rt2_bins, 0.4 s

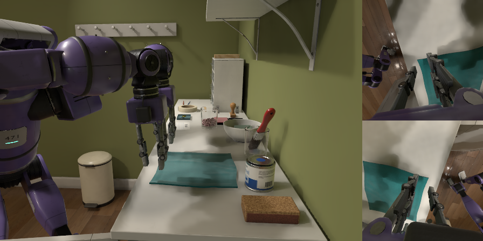R 503 263 71, 6 5 -100, -70 -71 -8, 34. L 361 407 70, 5 6 -100, 70 71 7, 34. Camera 1061 -112 348, -74 62 -25, 65 76 -1

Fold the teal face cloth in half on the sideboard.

0 129 127 105 128 128 128 200 129 127 106 129 127 128 201
